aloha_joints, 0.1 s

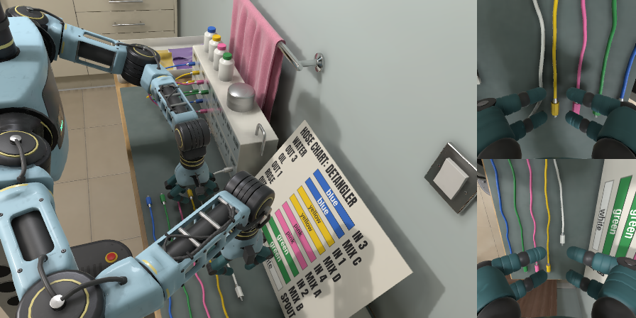R joints 75 82 -76 111 88 -90 29, 417 -384 910, 0 0 -100, 100 0 0, 24, tips 19 -20 109, 19 20 109, -19 20 109, -19 -20 109. L joints 70 -3 -88 79 70 -87 80, 397 -114 816, 0 -4 -100, -100 3 0, 23, tips 19 19 109, 19 -20 109, -19 -20 109, -19 20 109. Torso joints 655. Base. Camera 224 -723 1590, 31 65 -69, 93 -34 10
[1.224, -0.055, -1.537, 1.381, 1.225, -1.517, 1.402, 0.21, 0.019, 0.019, 0.109, 0.019, -0.020, 0.109, -0.019, -0.020, 0.109, -0.019, 0.020, 0.109, 1.313, 1.435, -1.327, 1.945, 1.530, -1.570, 0.506, 0.22, 0.019, -0.020, 0.109, 0.019, 0.020, 0.109, -0.019, 0.020, 0.109, -0.019, -0.020, 0.109, 0.655, 0.000, 0.000, 0.000]

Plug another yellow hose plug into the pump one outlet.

[1.215, -0.066, -1.547, 1.352, 1.219, -1.510, 1.390, 0.21, 0.019, 0.019, 0.109, 0.019, -0.021, 0.109, -0.019, -0.020, 0.109, -0.019, 0.020, 0.109, 1.313, 1.435, -1.327, 1.945, 1.530, -1.570, 0.506, 0.22, 0.019, -0.020, 0.109, 0.019, 0.021, 0.109, -0.019, 0.021, 0.109, -0.019, -0.021, 0.109, 0.655, 0.000, 0.000, 0.000]
